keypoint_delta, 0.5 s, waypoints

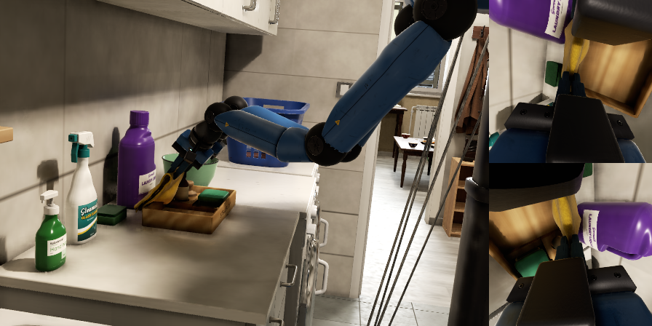R -149 323 1625, -60 80 11, -78 -61 14, 8. L -169 322 1525, -52 76 40, 79 60 -13, 8. Base. Camera 479, 1 18 98, 100 -7 0

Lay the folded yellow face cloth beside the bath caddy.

R566545487496497501503502500 L568544486496498500503503499 B500500500
